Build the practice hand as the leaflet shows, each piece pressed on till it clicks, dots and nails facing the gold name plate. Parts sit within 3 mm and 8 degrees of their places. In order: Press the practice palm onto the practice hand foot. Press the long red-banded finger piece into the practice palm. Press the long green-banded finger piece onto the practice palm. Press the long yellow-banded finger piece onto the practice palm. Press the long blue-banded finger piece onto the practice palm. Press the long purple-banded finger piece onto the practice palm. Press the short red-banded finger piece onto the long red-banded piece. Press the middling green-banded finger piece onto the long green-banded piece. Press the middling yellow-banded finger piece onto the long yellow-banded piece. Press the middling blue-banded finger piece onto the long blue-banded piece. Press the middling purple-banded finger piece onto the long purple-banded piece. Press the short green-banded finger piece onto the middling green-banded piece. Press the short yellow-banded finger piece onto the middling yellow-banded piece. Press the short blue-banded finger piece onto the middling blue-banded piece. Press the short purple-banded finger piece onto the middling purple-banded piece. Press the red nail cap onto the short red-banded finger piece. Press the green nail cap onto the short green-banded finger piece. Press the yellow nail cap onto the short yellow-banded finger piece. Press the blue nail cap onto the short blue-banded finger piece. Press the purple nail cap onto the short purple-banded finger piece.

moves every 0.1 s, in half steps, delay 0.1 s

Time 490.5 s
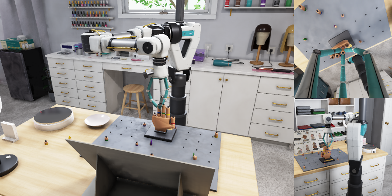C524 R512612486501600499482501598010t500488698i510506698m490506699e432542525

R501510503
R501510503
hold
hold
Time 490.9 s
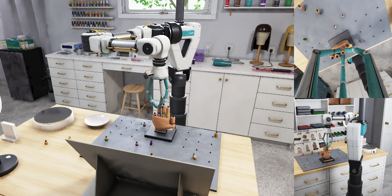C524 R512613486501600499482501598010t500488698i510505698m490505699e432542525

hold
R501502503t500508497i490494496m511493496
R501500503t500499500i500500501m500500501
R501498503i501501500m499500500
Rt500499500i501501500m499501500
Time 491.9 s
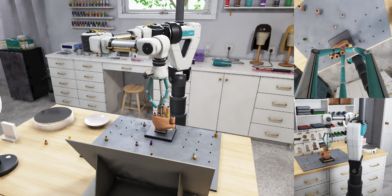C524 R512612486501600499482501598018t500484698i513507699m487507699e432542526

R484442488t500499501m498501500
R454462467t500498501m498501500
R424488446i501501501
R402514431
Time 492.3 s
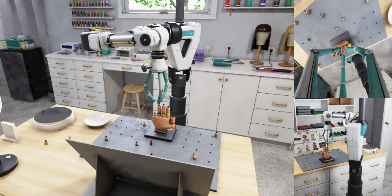C524 R508604483501600499482501598024t500482699i516509699m484509699e430541528

R394528425t500498500i502501500m498501500
R394536425499500502500
R396542426t500498500
R396544426
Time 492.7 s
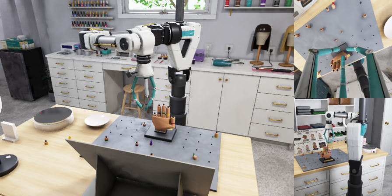C524 R491608470501600500482501598028t500480699i518510699m482510699e427540533

R396548426499500502500
R398548427
R398550427
R399552428
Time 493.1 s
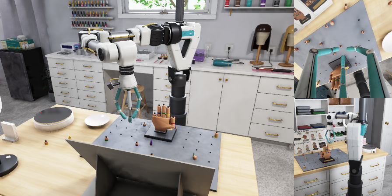C524 R476615459501600500482500598029t500479699i518510699m482510699e426541534

R399554428
R401556428
R400556430
R406556433
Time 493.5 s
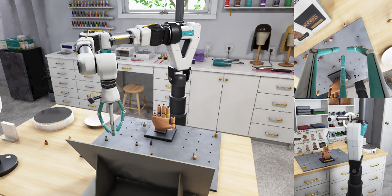C524 R457626445501600500482500598029t500479699i518510699m482510699e429543529

R414556439e530518455
R435552456
R457546470498500504500
R477532487
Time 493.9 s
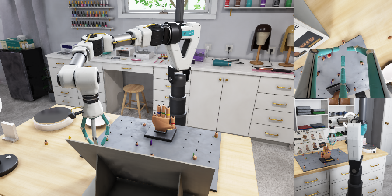C524 R444635435501600501482500598029t500479699i518510699m482510699e433546523

R493520497
hold
hold
hold
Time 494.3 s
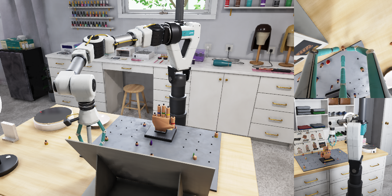C524 R442639434500600500482500598029t500479699i518510699m482510699e434547522

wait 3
R503496504
hold
hold
R505506504
R504518506
R502530505
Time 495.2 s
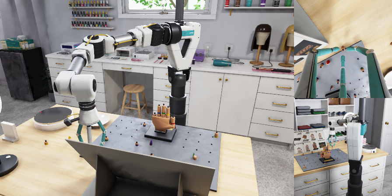C524 R442639434500600500482500598029t500479699i518510699m482510699e434547522

R500534504t500502500i498499500m502499500
R501528503t500504500i497498500m504498500
R503520504t500504500i497498500m504498500
Rt500504500i497498500m504498500
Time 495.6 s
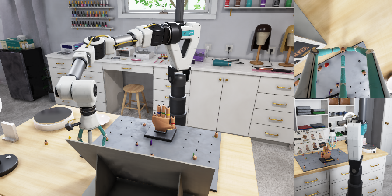C524 R442645434500600500482500598023t500482699i516509699m485509699e435549521

Rt500504500i497498500m504498500
Rt500504500i497498500m503498500
Ri497498499m503498499
R501494503t500506498i492495497m508495497
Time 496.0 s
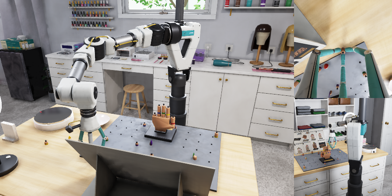C524 R442646434500600500482500598014t500487699i512507699m489507699e435549521

R501488503t500504500i497499500m504498500
R501474503t500501500i499500500m501499500
R503460504t500505498i494497498m506496497
R503444504t500509496i488493495m512492494
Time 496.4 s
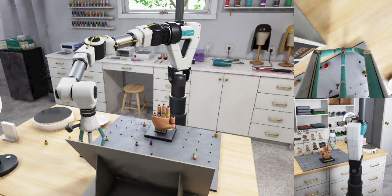C524 R442645434500600500482500598012t500488699i511506699m490506700e435548522

R503440504t500510496i488493495m513492494
R502452505t500509497i488493495m512493495
hold
hold
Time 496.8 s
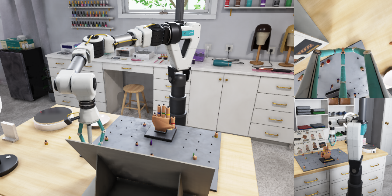C524 R442637434500600500482500598009t500489698i510506698m491506698e434546523

R501494503
hold
hold
R517484515
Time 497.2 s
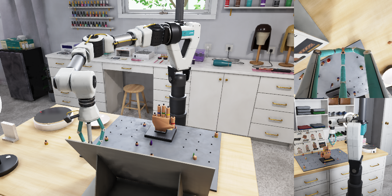C524 R442636434500600500482500598009t500489698i510506698m491506698e434546523

R536470531
R561454553
R582448570
R594446582
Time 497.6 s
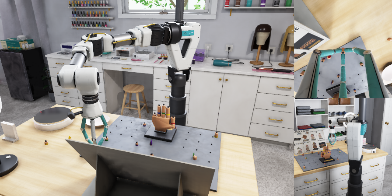C524 R448632439500600500482500598009t500489698i510506698m491506698e430544528

R603448587
R604450589
R605452590
R605452590
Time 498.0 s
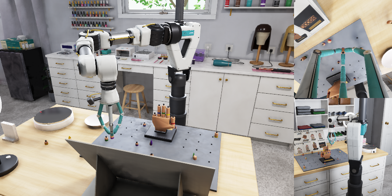C524 R464624452499600499482501598009t500489698i510506698m491506698e426541534

R607454591
R607456591
R607458591
R607460591
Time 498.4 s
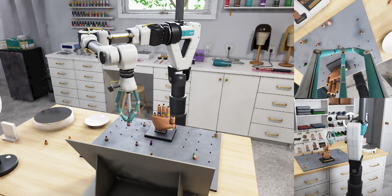C524 R481617467499600499482501598009t500489698i510506698m491506698e425540536

R607462591
R604466588
R596474581
R574492564
